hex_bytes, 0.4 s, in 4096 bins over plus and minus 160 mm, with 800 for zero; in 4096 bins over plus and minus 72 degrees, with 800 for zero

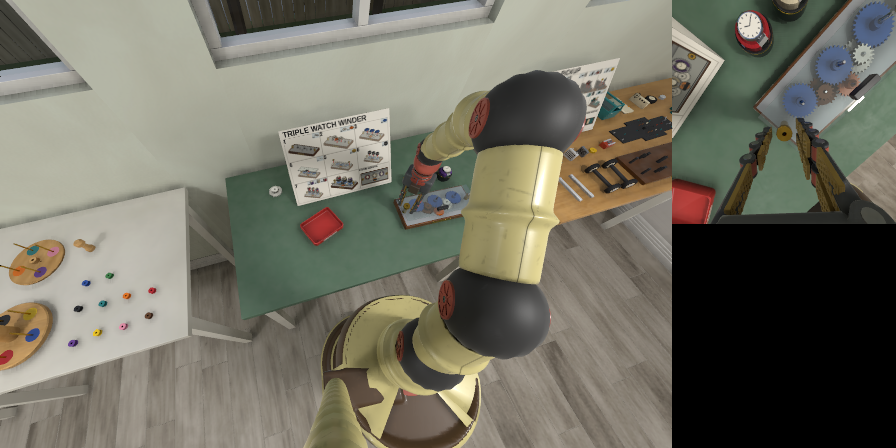R 272 804 515, 0 100 0, 86 0 -51, 39. Base. Camera 887, 0 88 47, 100 0 0

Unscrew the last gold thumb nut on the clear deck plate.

7F88037FD7FD7FD923BB0800800800
